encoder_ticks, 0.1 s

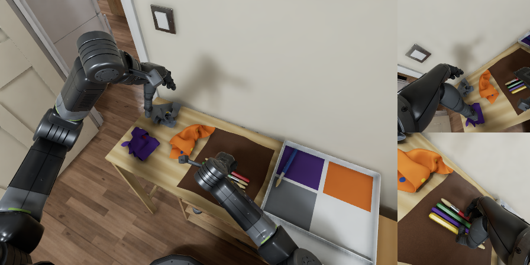R joints 58 14 -70 94 23 -87 67, 512 7 869, 0 0 -100, 100 1 0, 14, tips 17 26 106, 17 67 108, 7 43 74, -10 40 66, -21 39 59. L joints 82 33 -39 104 55 -115 45, 498 191 1184, 0 0 -100, -100 0 0, 96, tips 15 12 123, 21 -106 124, 4 -106 125, -13 -107 122, -28 -104 102. Torso joints 311. Base. Camera 182 -123 1613, 50 31 -81, 47 -88 -5
2706,2209,1253,3114,2309,1055,2815,14,17,26,106,17,67,108,7,43,74,-10,40,66,-21,39,59,2986,2426,1603,3231,2677,736,2565,96,15,12,123,21,-106,124,4,-106,125,-13,-107,122,-28,-104,102,311,0,0,2048

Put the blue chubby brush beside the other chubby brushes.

2738,2240,1259,3131,2353,1074,2757,14,17,26,106,18,67,108,7,43,75,-10,40,66,-21,39,59,2987,2425,1602,3231,2677,736,2565,96,15,12,123,21,-106,124,4,-106,125,-13,-107,122,-28,-104,102,311,0,0,2048
